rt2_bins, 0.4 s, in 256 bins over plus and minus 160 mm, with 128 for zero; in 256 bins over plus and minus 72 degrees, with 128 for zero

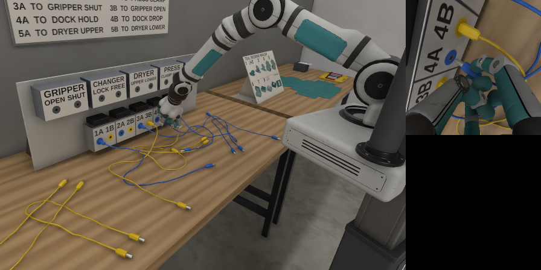R 768 237 68, 53 -1 -85, -82 25 -52, 29, tips 0 28 99, 10 -7 145, 16 22 108, -10 7 145, 14 5 118. Base. Camera -252 791 593, 71 -54 -45, -57 -82 9

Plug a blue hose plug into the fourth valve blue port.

0 133 129 127 126 134 133 214 128 128 128 128 128 128 128 128 128 128 128 128 128 128 128 128 128 128
